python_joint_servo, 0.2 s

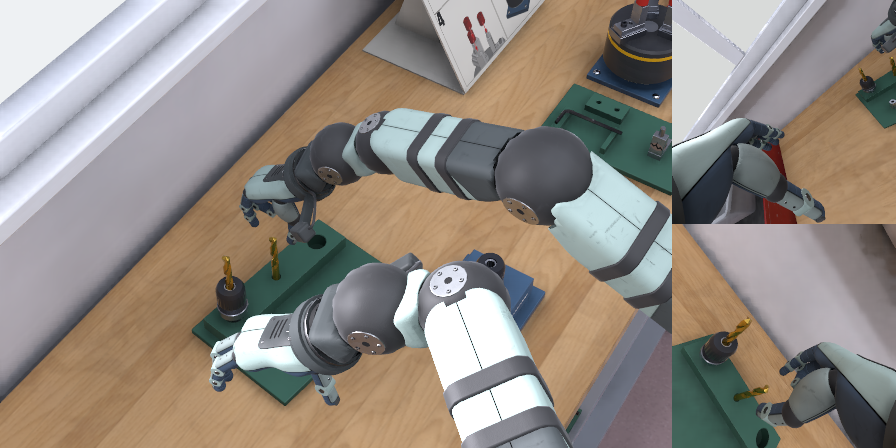R joints 125 4 -23 72 -17 -15 10, 665 -341 132, -1 0 -100, 98 -17 -1, 28, tips 13 12 105, 12 67 106, 6 36 62, -8 33 56. L joints 152 -2 58 84 60 -28 -4, 509 -18 347, 0 0 -100, -100 0 0, 81, tips 13 10 103, 18 -89 104, 3 -89 105, -11 -90 102. Torso joints 730. Base. Camera 258 470 1229, 23 -59 -77, -94 -35 -1
right.servo_j([2.178, 0.068, -0.396, 1.255, -0.304, -0.267, 0.167])
right.gripper.move(0.028)
right.move_thumb(0.013, 0.012, 0.105)
right.move_index(0.012, 0.067, 0.106)
right.move_middle(0.006, 0.036, 0.062)
right.move_ring(-0.008, 0.033, 0.056)
left.servo_j([2.661, -0.029, 1.020, 1.466, 1.053, -0.497, -0.070])
left.gripper.move(0.081)
left.move_thumb(0.013, 0.010, 0.103)
left.move_index(0.018, -0.089, 0.104)
left.move_middle(0.003, -0.089, 0.105)
left.move_ring(-0.011, -0.090, 0.102)
torso.move(0.730)
base.move(0.000, 0.000, 0.000)

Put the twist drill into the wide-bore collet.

right.servo_j([2.173, 0.069, -0.394, 1.248, -0.303, -0.268, 0.168])
